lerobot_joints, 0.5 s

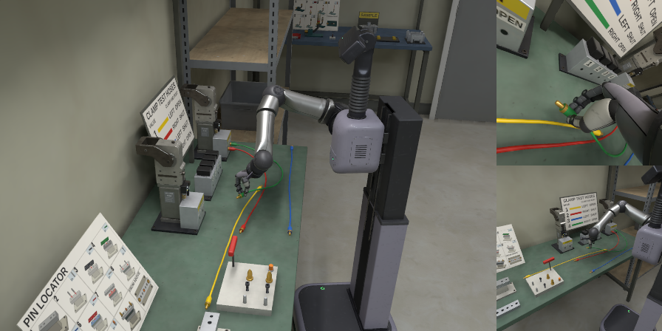R joints 112 4 58 99 85 87 -36, 467 23 913, 1 0 -100, 59 -81 1, 8, tips 11 26 104, 20 46 105, 7 47 105, -9 36 47. Torso joints 769. Base. Camera 548 1599 1893, -6 -88 -48, -100 6 1
{"j1.pos": 112.2, "j2.pos": 3.9, "j3.pos": 57.6, "j4.pos": 98.7, "j5.pos": 85.3, "j6.pos": 87.3, "j7.pos": -36.0, "grip.pos": 10, "thumb_x.pos": 10.7, "thumb_y.pos": 25.5, "thumb_z.pos": 104.3, "index_x.pos": 20.3, "index_y.pos": 45.6, "index_z.pos": 104.7, "middle_x.pos": 7.0, "middle_y.pos": 46.7, "middle_z.pos": 105.0, "ring_x.pos": -8.7, "ring_y.pos": 35.9, "ring_z.pos": 47.0, "t1.pos": 769.1, "forward.pos": 0.0, "left.pos": 0.0, "turn_left.pos": 0.0}

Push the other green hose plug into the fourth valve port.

{"j1.pos": 116.6, "j2.pos": 20.8, "j3.pos": 52.0, "j4.pos": 109.4, "j5.pos": 91.9, "j6.pos": 91.5, "j7.pos": -21.7, "grip.pos": 0, "thumb_x.pos": 14.4, "thumb_y.pos": 48.3, "thumb_z.pos": 95.8, "index_x.pos": 18.0, "index_y.pos": 36.7, "index_z.pos": 100.7, "middle_x.pos": 4.4, "middle_y.pos": 37.0, "middle_z.pos": 99.4, "ring_x.pos": -8.6, "ring_y.pos": 35.9, "ring_z.pos": 47.0, "t1.pos": 769.1, "forward.pos": 0.0, "left.pos": 0.0, "turn_left.pos": 0.0}
